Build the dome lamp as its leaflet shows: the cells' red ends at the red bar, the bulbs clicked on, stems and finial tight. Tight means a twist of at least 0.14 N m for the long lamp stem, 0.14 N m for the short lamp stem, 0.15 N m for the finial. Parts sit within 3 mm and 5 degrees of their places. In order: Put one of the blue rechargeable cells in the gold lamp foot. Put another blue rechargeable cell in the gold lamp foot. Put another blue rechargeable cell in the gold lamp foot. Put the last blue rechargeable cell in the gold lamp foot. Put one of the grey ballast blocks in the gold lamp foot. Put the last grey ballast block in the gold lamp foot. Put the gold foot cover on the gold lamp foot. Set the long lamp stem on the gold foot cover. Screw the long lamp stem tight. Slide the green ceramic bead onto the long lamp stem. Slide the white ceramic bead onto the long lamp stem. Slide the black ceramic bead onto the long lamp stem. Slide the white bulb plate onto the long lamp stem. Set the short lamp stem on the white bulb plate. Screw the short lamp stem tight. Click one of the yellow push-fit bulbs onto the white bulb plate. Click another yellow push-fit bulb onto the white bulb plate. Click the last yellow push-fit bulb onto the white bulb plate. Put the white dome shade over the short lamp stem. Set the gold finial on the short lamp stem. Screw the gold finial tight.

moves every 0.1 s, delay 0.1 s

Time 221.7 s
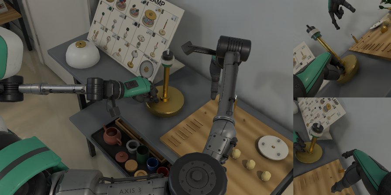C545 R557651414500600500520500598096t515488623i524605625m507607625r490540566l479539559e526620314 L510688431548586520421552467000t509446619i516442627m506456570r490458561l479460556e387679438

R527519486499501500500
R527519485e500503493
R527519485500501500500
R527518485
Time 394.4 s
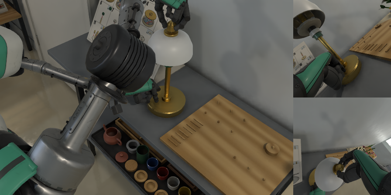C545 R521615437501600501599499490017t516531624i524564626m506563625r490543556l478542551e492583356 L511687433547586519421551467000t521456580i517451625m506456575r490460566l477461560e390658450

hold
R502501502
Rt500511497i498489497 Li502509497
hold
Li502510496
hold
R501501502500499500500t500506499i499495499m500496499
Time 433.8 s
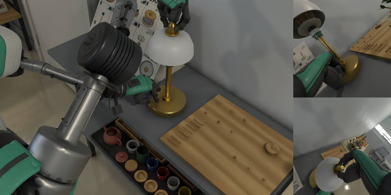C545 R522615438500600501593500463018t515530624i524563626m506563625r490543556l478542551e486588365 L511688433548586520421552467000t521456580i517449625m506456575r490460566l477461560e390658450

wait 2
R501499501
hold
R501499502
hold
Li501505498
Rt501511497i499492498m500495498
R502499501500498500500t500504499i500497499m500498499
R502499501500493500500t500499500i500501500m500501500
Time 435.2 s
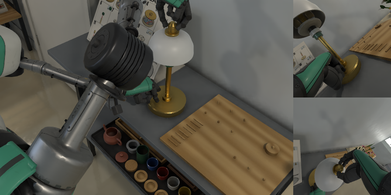C545 R521614438501600500600499498022t515529624i524566626m506565626r490543556l478542551e494582355 L511688433548586520421552467000t521456580i517449625m506456575r490460566l477461560e390658450

R502503502499449501500t500497500
R503503502499449501500t500499500e529515467
R504503502500449501500r500498502l500499502
R503503502500449501500i500500499r500499504l500499503
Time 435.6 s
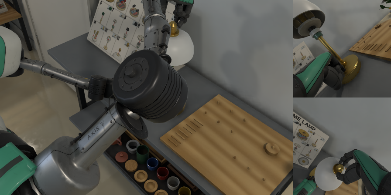C545 R521614437501600500567499575028t515526624i524569626m506568626r490543556l478542551e509587336 L511688433548586520421552467000t521456580i517449625m506456575r490460566l477461560e390658450

R504503502499450501500r500499503e518524495
R505503503499450501500r500499502e512523507
R504503503499449502500r500500502l500500502e506523518
R504504503499450502500i500499500r500500502e498518529
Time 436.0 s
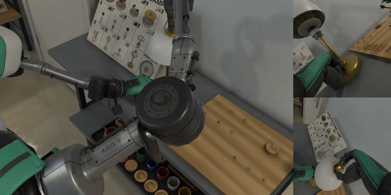C545 R522614437502600500497500600028t515526624i524569625m506568626r490541559l478540554e515597338 L511688433548586520421552467000t521456580i517449625m506456575r490460566l477461560e390658450

R504503503499457501500r500500502l501498503
R503503503499465501500r500500502l501498503
R503503503499469501500l501499503
R503503503500479501500r500500502
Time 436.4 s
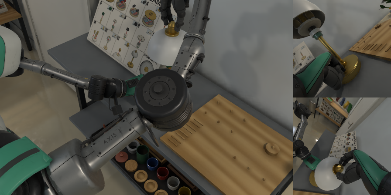C545 R522614437501600501445500583027t515526624i524568625m506568626r490541562l479539557e511600349 L511688433548586520421552467000t521456580i517449625m506456575r490460566l477461560e390658450

Rl500500502
R502502501499499500500r499500502
Rl500500501
hold
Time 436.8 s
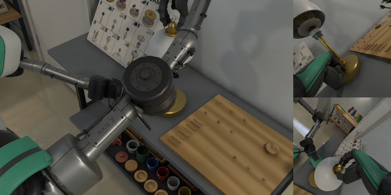C545 R522614437500600501430500572027t515526624i524568625m506568626r490541564l479539559e506601357 L511688433548586520421552467000t521456580i517449625m506456575r490460566l477461560e390658450

Rr500499501
R503503503
R504504503
Rr500500501
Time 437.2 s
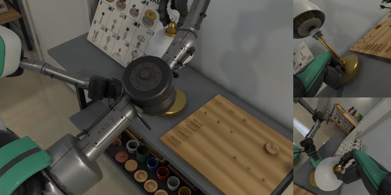C545 R522614437500600501430500572027t515526624i524568625m506568626r490541565l478539560e506601357 L511688433548586520421552467000t521456580i517449625m506456575r490460566l477461560e390658450

hold
hold
Rt500504500i500495500m501494499 Li501506498
R502502502500501500500t500505500
R502502502500503500500t500505500i500495500m500494500
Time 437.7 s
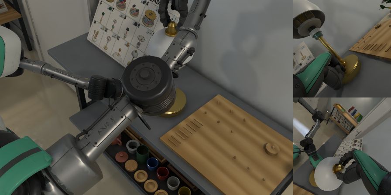C545 R522615438500600501430500572023t515528624i524566626m506566626r490541566l478539560e506601358 L511688433548586520421552467000t521456580i517449625m506456575r490460566l477461560e390658450

R503502502500506500500t500501500i500499500m500499500
R503502502500513500500t501507498i499497499m500497499r500500499l500500499
R503502501500522500500t501513496i499494498m500495497r500500497l501500497
R503502501500536501500t502514496i499493498m500494497e518493460
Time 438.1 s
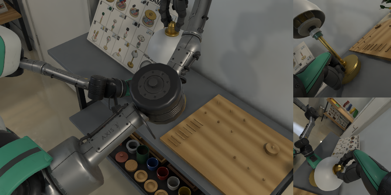C545 R522615438501600500442500582020t515529624i524564626m507563626r490541566l478539559e510601353 L511688433548586520421552468000t521456580i517449625m506456575r490460566l477461560e390658450

R502501501501548501500t502510497i499494498m499496498r500500497l501501497
R502501501501554500500t502511497i498493498m499495498r500500497l501501497
R502501502501555500500t502512497m499494498e494476478
R502501502501555500500t503514496i498491497m500493497r500500497l500500498
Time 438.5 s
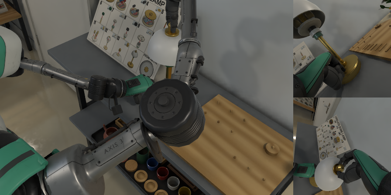C545 R522615437500600500520500598019t514530624i524564625m506563625r490541561l479540555e514594335 L511688433548586520421552467000t521456580i517449625m506456575r490460566l477461560e390658450

R502501502501555499500r500501497l500500498
R502501502500555499500l500500498e473472518
R502500502500556500500r500501497l500501498
R502500503500556499500
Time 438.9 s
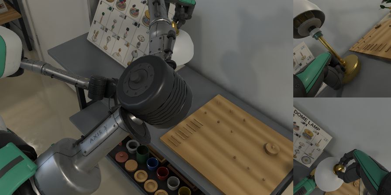C545 R522615437499600501586500551018t515530624i524564625m506563625r490541558l479540553e504583341 L511688433548586520421552467000t521456580i517449625m506456575r490460566l477461560e390658450

R502500503500553499500e465494544 Li501506497
R501499502500539499500t502514496i499492498m500494498r500501499l500501499
R501499502499524499500
R502499502499518500500
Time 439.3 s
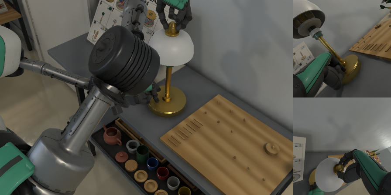C545 R521615438501600501600499498018t515530624i524564625m506563625r490542557l478541551e494582353 L511688433548586520421552468000t521456580i517449625m506456575r490460566l477461560e390658450

R502500502500516500500t502509497i499494498m500496498r500501499
R502500502500516500500
R502500502500516500500
R502500502500514500500
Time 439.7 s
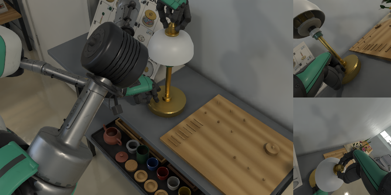C545 R522615438501600501596500473019t515530624i524564625m506564625r490543556l478541551e489585361 L511688433548586520421552467000t521456580i517449625m506456575r490460566l477461560e390658450

R502500502499508500500
R502500502
hold
hold
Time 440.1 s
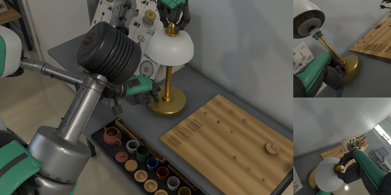C545 R522615438501600500593499463019t515530624i524564625m506564625r490543556l478541551e486587365 L511688433548586520421552467000t521456580i517449625m506456575r490460566l477461560e390658450

hold
hold
R502499501
R502498501
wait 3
R501499502500498500500t501505499i499497499m500497499
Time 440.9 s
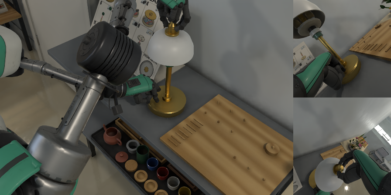C545 R522615438501600500593499463019t515530624i524564625m506564625r490543556l478541551e486587365 L511688433548586520421552467000t521456580i517449625m506456575r490460566l477461560e390658450

R502499501500492500500t499500500i500499500m500499500
R503500501500476501500t500499500i500501500m500501500e516484472
R503501501499459501500t500498500i500501500m500502500
R502502500499451501500i500502500m500502500
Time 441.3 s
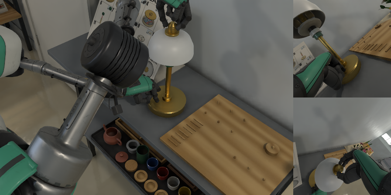C545 R522614438501600501599499488022t515528624i524565625m506565625r490543556l478541551e490584359 L511688433548586520421552468000t521456580i517449625m506456575r490460566l477461560e390658450

R503503501499449501500t500499500e533499455
R503503502499449501500
R502503502499449501500m500501500r500500501 Li501505498
R503504502499449501500r500499502l500499501e527521475
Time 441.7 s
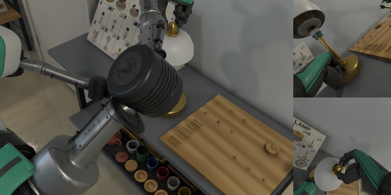C545 R521614437501600500580499560025t515527624i524567626m506566625r490543556l478541551e503583341 L511688433548586520421552467000t521456580i517449625m506456575r490460566l477461560e390658450

R503503502499449501500e522523484
R503503502500449501500l500500501
R504503503500449502500
R504503503499450502500e506522519
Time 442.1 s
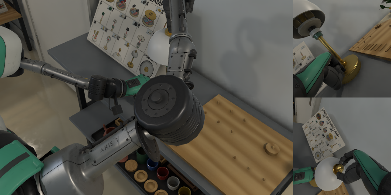C545 R522614437502600500516499599026t515527624i524567626m506568626r490542558l478541552e513592334 L511688433548586520421552467000t521456580i517449625m506456575r490460566l477461560e390658450

R503504503499451501500e498517529
R503503503499457501500l501499501e490511534
R503503503499464501500
R503502503499469500500r500499504l501498503
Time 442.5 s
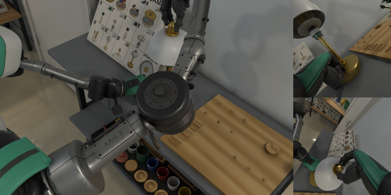C545 R522614437501600501445500583026t515527624i524567625m506567625r490542558l478540553e511600349 L511688433548586520421552467000t521456580i517449625m506456575r490460566l477461560e390658450

R503502502500479500500t500499500i500501500m500501500l501498503
R502502502r500500504l500499505
R503502501499499500500r500501503
Rr500500502
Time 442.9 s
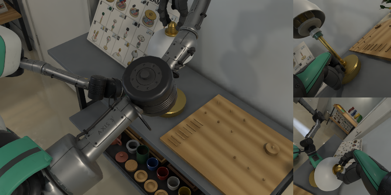C545 R522614437500600501430500571027t515526624i524568625m506568626r490542563l478539558e506600357 L511688433548586520421552467000t521456580i517449625m506456575r490460566l477461560e390658450

Rr500500502l501500502
R502502503
Rr500499501
R503503503r500499501
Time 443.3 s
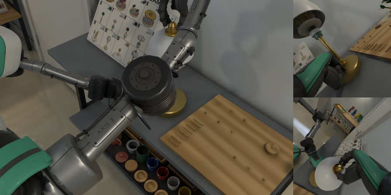C545 R522614437501600501430500572027t515526624i524568625m506568626r490542565l479539559e506600357 L511688433548586520421552467000t521456580i517449625m506456575r490460566l477461560e390658450

R503504503
Rr500499501
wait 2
Rt500503500i500496500m500496500
R503502502500501500500t500504501i500495500m500494500
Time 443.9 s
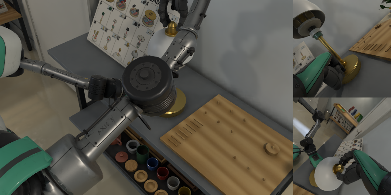C545 R522615438501600501430500572027t515526624i524568625m506568626r490540566l479539559e506601357 L511688433548586520421552467000t521456580i517449625m506456575r490460566l477461560e390658450

R502502502500503500500i500494500
R502502502500506501500t500504500i500494500m500494500
R503502502500513501500i499498499m500498499
R503502501500522500500t501510497i499497499m500495498r500501498l500501499
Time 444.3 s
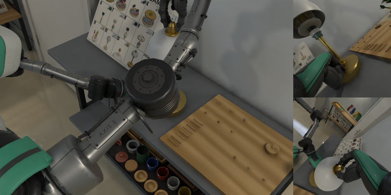C545 R522615438501600501436500577020t514528625i524563626m507563626r490540566l479539559e509601353 L511688433548586520421552467000t521456580i517449625m506456575r490460566l477461560e390658450

R503502501500536500500t502516495i498495498m499493497r500500497l500500497e518492459
R503502501501549500500t503517495i499493498m499492497
R502502501501554500500i499491497m499491496r500500497l501500497
R501502502501555500500r500500497l501501497e494476478
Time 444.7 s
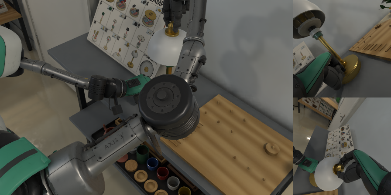C545 R522615437501600500480500598018t515530624i524563626m506563626r491540563l479539557e515598340 L511688433548586520421552467000t521456580i517449625m506456575r490460566l477461560e390658450

R501501502501555500500
R501501502501555500500r499500497l500500498e479472505 Li501505498
R502501502501555500500l500500498
R502500502500555499500r500501497l500500498e468478530
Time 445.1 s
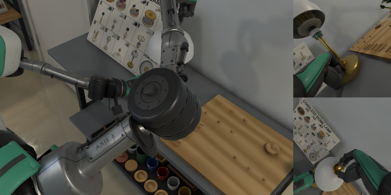C545 R522615437500600501558500581017t514531624i525563625m506563625r491540560l479540554e510587335 L511688433548586520421552467000t521456580i517449625m506456575r490460566l477461560e390658450

R502500503500556499500
R502500503500556499500
R502500503500553499500r499501499l500501499e463504550
R502499503499549500500
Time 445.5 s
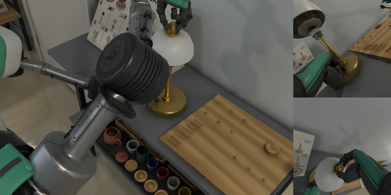C545 R522615438500600501599500512017t515531624i525563625m506562625r491541558l479540552e496582350 L511688433548586520421552467000t521456580i517449625m506456575r490460566l477461560e390658450

R501499503499534500500
R501499502500514499500t503516495m500493497r500501499l500501499
R502499501500503499500
Li501506498
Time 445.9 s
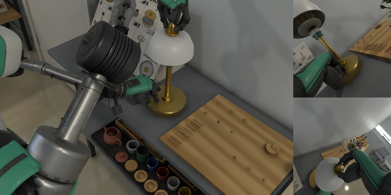C545 R522616438501600501593500463017t514531624i525563625m506562625r490542557l478541551e486587365 L511688433548586520421552467000t521456580i517449625m506456575r490460566l477461560e390658450

Rt503514496i498492498m500493498r500501499
R502500502499498501500t501506498i499496499m500497499
R502500502500495501500t500499500i500500499m500500499r500499500
R502500502500482500500t500499500i500501500m500501500r500499501
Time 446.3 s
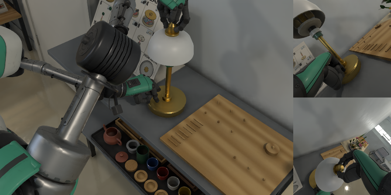C545 R522615438500600500594500465018t514530624i525563626m506563626r490543556l478542551e487586364 L511688433548586520421552467000t521456580i517449625m506456575r490460566l477461560e390658450

R503500501499463500500t500499500i500502500m500502500e524482461
R503501501499452501500t500498500i500502500m500502500
R502503501499450501500t500497500i500503500m500503500
R503503501499449501500e531503458
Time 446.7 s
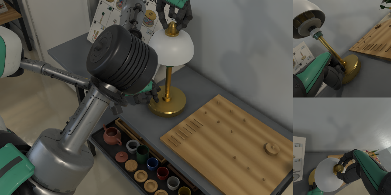C545 R521615438501600500599499511023t514528624i525565625m506565626r490542557l478542551e495581351 L511688433548586520421552467000t521456580i517449625m506456575r490460566l477461560e390658450

R503503502499449501500 Li501506497
R503502502499449501500r500500503l500500503
R504503502499449501500i499500500r500499504l500499503
R504503502500450501500r500499503l501498506e520524490
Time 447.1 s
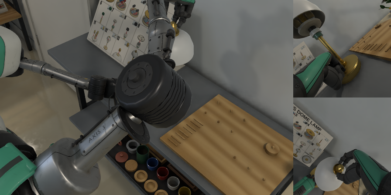C545 R521615437501600500564499577027t514525625i525568625m506567626r490542557l478541551e508586336 L511688433548586520421552467000t521456580i517449625m506456575r490460566l477461560e390658450

R504503502500450501500t501500500m501500500r500498504e515524502
R504503503499449501500l500500503e509524515 Li501506497
R505504503499449502500r500499503l500500502e501520528
R503504503499455502500r500500502l500500502
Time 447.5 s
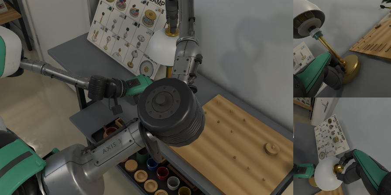C545 R522615437502600500484500599028t515525625i524568625m506567626r490539563l478540557e514598340 L511688433548586520421552467000t521456580i517449625m506456575r490460566l477461560e390658450

R502503503499463501500r500500502
R503502503499467501500
R503503503499475501500r500501501
R502503502499488500500r500501501
